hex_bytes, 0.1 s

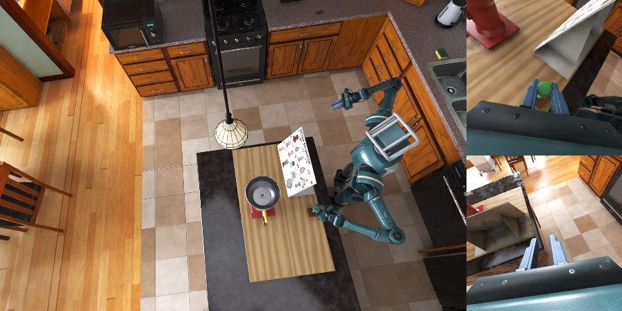R 584 1629 1066, -74 67 2, 3 1 100, 24. L 425 1804 405, -40 73 55, 81 0 58, 24. Base. Camera 2900, -6 91 40, 100 7 0

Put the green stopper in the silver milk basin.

800800800800800800C728408027C2800800800FEF800800800
